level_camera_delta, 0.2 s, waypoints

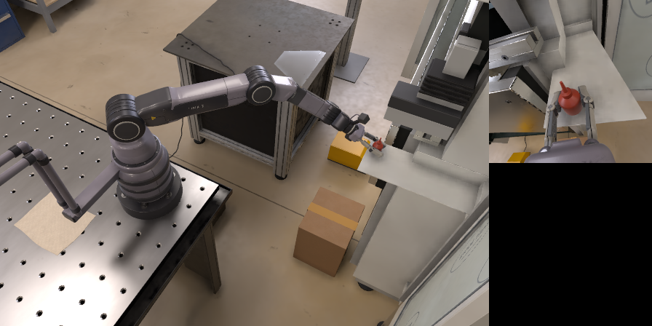R 415 923 799, 82 43 -38, -42 0 -91, 29. Camera 1043, -1 78 63, 100 1 0

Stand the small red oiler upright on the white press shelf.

R501505500500500500471
